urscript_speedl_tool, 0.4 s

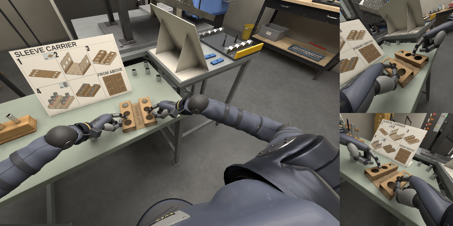R -52 510 379, -39 91 -12, -65 -18 74, 0, tips 33 78 95, 28 107 123, 6 41 64, -10 37 59, -22 37 54. L -221 509 324, 39 91 13, -8 18 -98, 0, tips 33 -78 94, 28 -106 122, 5 -40 64, -10 -38 59, -22 -37 55. Base. Camera 533, 0 77 64, 100 0 0

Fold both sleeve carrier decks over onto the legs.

speedl(in_tool([-0.012, -0.006, 0.019, 0.00, 0.00, 0.00]), a=5) # right
rq_move(255) # right
set_thumb([0.000, 0.000, 0.000]) # right
set_index([0.001, 0.005, -0.001]) # right
set_middle([0.000, 0.000, 0.000]) # right
set_ring([0.000, 0.000, 0.000]) # right
set_little([0.000, 0.000, 0.000]) # right
speedl(in_tool([-0.012, 0.006, 0.020, 0.00, 0.00, 0.00]), a=5) # left
rq_move(255) # left
set_thumb([0.000, 0.000, 0.000]) # left
set_index([0.002, -0.010, -0.003]) # left
set_middle([0.000, 0.000, 0.000]) # left
set_ring([0.000, 0.000, 0.000]) # left
set_little([0.000, 0.000, 0.000]) # left
set_base([0.000, 0.000, 0.000])
